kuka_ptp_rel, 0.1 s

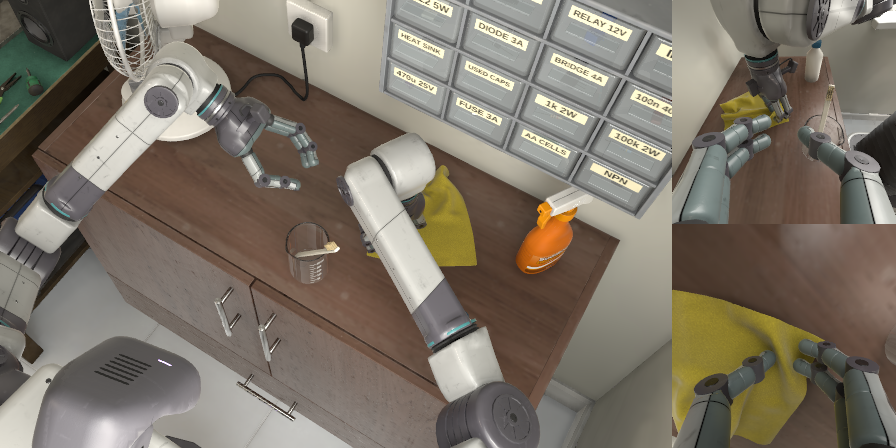R joints 80 7 -68 75 63 -100 -76, 667 10 816, -1 1 -100, -73 68 1, 20, tips 0 -17 144, 12 23 146, -12 17 146. L joints 50 38 -16 112 94 -87 47, 615 157 980, 11 -81 -58, -99 -6 -11, 28, tips 0 23 145, 12 -22 146, -12 -22 146. Torso joints 169. Camera 118 -215 1950, 41 25 -88, 53 -85 1

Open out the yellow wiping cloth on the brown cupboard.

R: GRIP(16.5)
R: SET_thumb({thumb_x 0.0, thumb_y 1.2, thumb_z 0.1})
R: SET_index({index_x 0.0, index_y -1.2, index_z -0.1})
R: SET_middle({middle_x 0.0, middle_y -1.5, middle_z 0.0})
L: GRIP(28.2)
